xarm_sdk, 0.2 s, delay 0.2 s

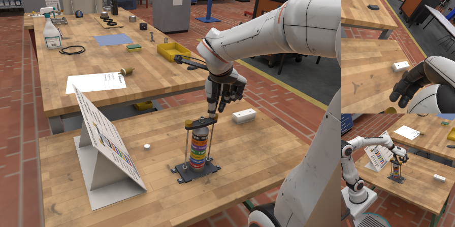R 530 -112 267, 0 0 -100, 67 -75 0, 32, tips 21 40 177, 34 93 178, 9 93 178, -14 57 94, -30 56 84. Base. Camera -100 295 725, 78 -30 -55, -34 -94 3
arm.set_servo_cartesian([529.9, -112.3, 267.2, 180.0, 0.3, 41.8])
arm.set_gripper_position(200)
arm.move_thumb(21.2, 39.8, 176.7)
arm.move_index(34.1, 93.1, 177.6)
arm.move_middle(8.9, 93.3, 178.0)
arm.move_ring(-13.9, 57.0, 93.6)
arm.move_little(-30.4, 55.7, 84.1)
base.move(0.0, 0.0, 0.0)

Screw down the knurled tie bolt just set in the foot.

arm.set_servo_cartesian([529.0, -111.4, 267.9, 180.0, 0.1, 59.6])
arm.set_gripper_position(199)
arm.move_thumb(20.5, 39.4, 176.7)
arm.move_index(34.0, 93.5, 177.6)
arm.move_middle(8.9, 93.6, 177.9)
arm.move_ring(-14.0, 57.7, 93.5)
arm.move_little(-30.1, 56.4, 83.7)
